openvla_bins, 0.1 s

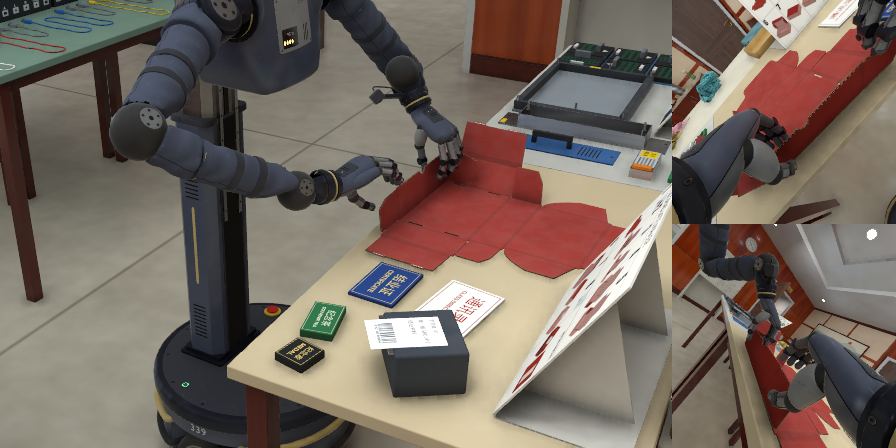R 86 -65 1755, 57 45 69, 54 -84 10, 50, tips 15 14 124, 21 79 126, 4 80 125, -12 80 121, -28 82 110. L 211 -117 1909, 3 90 44, -70 -29 65, 30, tips 15 -24 124, 21 -70 126, 4 -69 125, -12 -70 122, -28 -72 109. Base. Camera 1624, 1 -89 -46

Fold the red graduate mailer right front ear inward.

128 128 128 128 128 128 132 128 128 128 128 128 128 128 128 128 128 128 128 128 128 128 128 128 128 128 128 128 81 128 128 128 128 128 128 128 128 128 128 128 128 128 128 128 128 128 128
